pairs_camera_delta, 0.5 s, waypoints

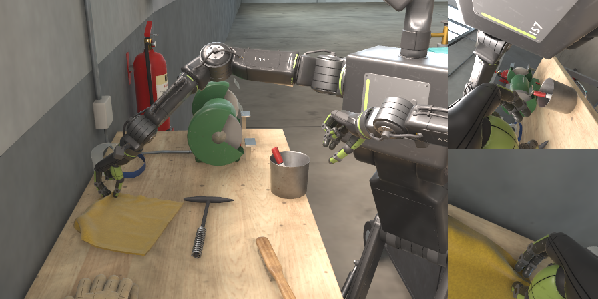R -323 123 1369, 0 92 38, -96 -10 26, 13, tips 16 34 123, 23 62 125, 6 60 124, -10 41 61, -22 40 55. L 249 3 1108, -47 65 60, -3 67 -74, 34, tips 16 -22 125, 24 -71 126, 6 -71 125, -10 -40 66, -22 -39 60. Camera 648, -2 -92 -38

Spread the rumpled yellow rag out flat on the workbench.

R: position x=+7 y=-30 z=-28 rotation rx=+0.2 ry=+0.2 rz=-0.2 grip=+43 thumb thumb_x=+0 thumb_y=-22 thumb_z=+1 index index_x=+0 index_y=+20 index_z=+1 middle middle_x=+0 middle_y=+22 middle_z=+1 ring ring_x=+0 ring_y=+0 ring_z=+4 little little_x=+0 little_y=+0 little_z=+3 | L: position x=+0 y=+0 z=+0 grip=+1 thumb thumb_x=+0 thumb_y=+0 thumb_z=+0 index index_x=+0 index_y=-1 index_z=+0 middle middle_x=+0 middle_y=+0 middle_z=+0 ring ring_x=+0 ring_y=-1 ring_z=-1 little little_x=+0 little_y=+0 little_z=+0
